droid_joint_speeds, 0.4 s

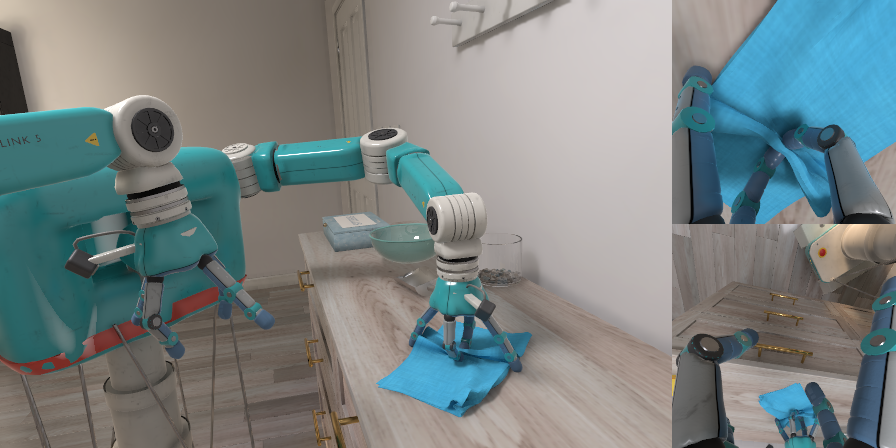R joints 89 51 -64 119 97 -88 -14, 383 -109 1019, 9 13 -99, -21 97 11, 64, tips 0 -39 123, 95 0 110, 0 39 123, -90 0 114. L joints 86 46 -91 76 -82 73 -45, 548 222 867, 0 0 -100, -2 -100 0, 1, tips 0 8 118, 82 0 119, 0 -7 118, -80 0 120. Torso joints 418. Camera 788 -381 1215, -59 78 -20, 80 59 -9

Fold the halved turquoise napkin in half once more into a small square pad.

[0.00, 0.00, 0.00, 0.00, 0.00, 0.00, 0.00, 0.48, 0.000, 0.000, 0.000, 0.000, 0.000, 0.000, 0.000, 0.000, 0.000, 0.000, 0.000, 0.000, 0.00, 0.00, 0.00, 0.00, 0.00, 0.00, 0.00, 1.00, 0.000, -0.010, -0.003, -0.007, 0.000, 0.002, 0.000, 0.009, -0.005, 0.002, 0.000, 0.000, 0.000]
